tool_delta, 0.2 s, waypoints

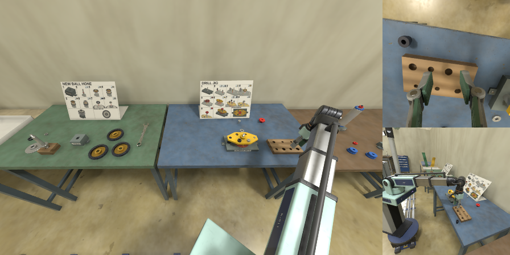R 619 597 453, 0 100 1, -98 0 -20, 43. Base. Camera 716, 0 71 71, 100 0 0

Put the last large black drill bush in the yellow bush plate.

R524452505500501509500 B500500500
